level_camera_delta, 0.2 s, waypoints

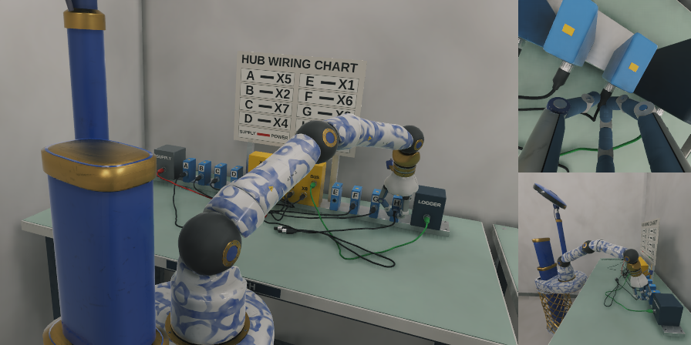R 433 482 1177, 10 95 28, 92 1 -38, 6, tips 0 -15 146, 5 8 144, -5 5 143. Base. Camera 545, 2 31 95, 100 -6 0

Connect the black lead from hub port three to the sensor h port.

R501497498500500500508t500495500i512503502m488505504 B500500500
